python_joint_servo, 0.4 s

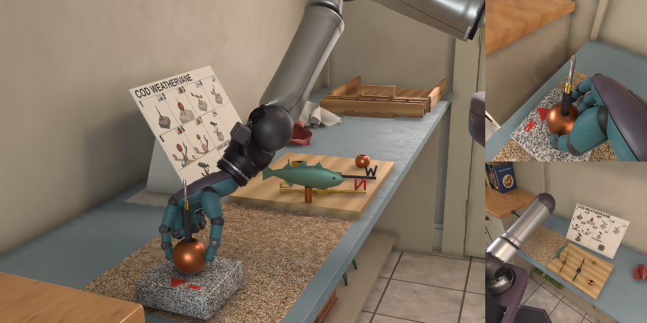R joints 23 71 45 93 34 -21 -36, 656 167 874, 9 50 -86, 98 -18 0, 31, tips 16 14 124, 15 76 125, 6 45 63, -10 43 56, -22 42 51. Torso joints 754. Base. Camera 557 988 1257, 1 -96 -28, -100 0 -3
arm.servo_j([0.402, 1.234, 0.781, 1.618, 0.602, -0.360, -0.637])
arm.gripper.move(0.031)
arm.move_thumb(0.016, 0.014, 0.124)
arm.move_index(0.015, 0.076, 0.125)
arm.move_middle(0.006, 0.045, 0.063)
arm.move_ring(-0.010, 0.043, 0.056)
arm.move_little(-0.022, 0.042, 0.051)
torso.move(0.754)
base.move(0.000, 0.000, 0.000)

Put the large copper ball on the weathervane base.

arm.servo_j([0.400, 1.238, 0.779, 1.616, 0.602, -0.360, -0.637])
arm.gripper.move(0.062)
arm.move_thumb(0.015, -0.009, 0.124)
arm.move_index(0.015, 0.102, 0.125)
arm.move_middle(0.006, 0.044, 0.071)
arm.move_ring(-0.010, 0.042, 0.061)
arm.move_little(-0.021, 0.042, 0.054)
